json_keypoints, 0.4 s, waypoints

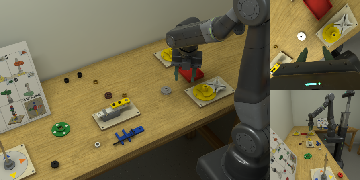R 435 25 118, 0 -1 -100, -58 -82 1, 52. Camera -415 666 1061, 64 -32 -69, -45 -89 0
{"arm": {"points": [434.8, 26.5, 238.0, 455.9, 54.8, 117.7, 414.2, -4.3, 118.3]}}

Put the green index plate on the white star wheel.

{"arm": {"points": [455.6, 173.6, 236.8, 472.9, 205.5, 116.8, 437.9, 142.3, 116.7]}}
